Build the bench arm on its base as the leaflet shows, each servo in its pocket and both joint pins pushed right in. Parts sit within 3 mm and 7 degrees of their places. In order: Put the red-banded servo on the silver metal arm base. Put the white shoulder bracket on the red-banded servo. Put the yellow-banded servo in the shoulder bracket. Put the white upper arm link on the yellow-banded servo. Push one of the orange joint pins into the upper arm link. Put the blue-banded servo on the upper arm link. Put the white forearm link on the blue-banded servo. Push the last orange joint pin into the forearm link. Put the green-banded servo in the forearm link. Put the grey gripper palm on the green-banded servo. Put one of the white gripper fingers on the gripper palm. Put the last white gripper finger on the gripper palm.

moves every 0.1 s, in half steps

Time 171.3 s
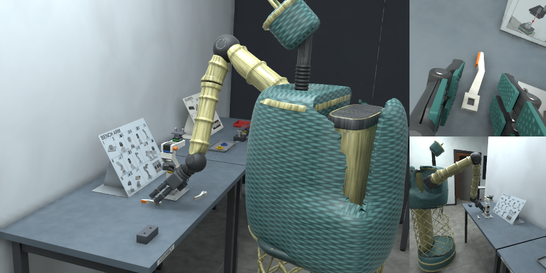C514 R453681699432571518526500597044e520528728

R496518500
R497510501
Re493500495
hold
hold
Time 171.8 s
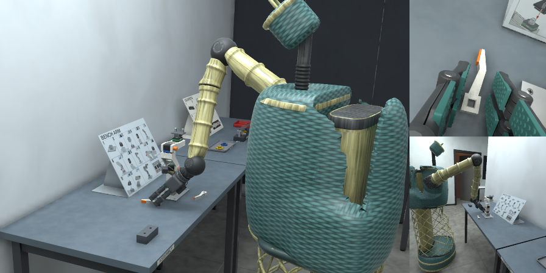C514 R453683699432571518526500597031e519531728

R501500498500500500470
hold
hold
hold
hold
hold
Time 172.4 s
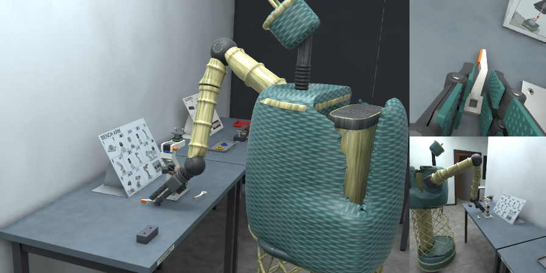C514 R453683699432571518526500597019e519531728

R500486500
R501470498
R511448489
R522432479500498500500e533432477
R532434470500488500500e541436485
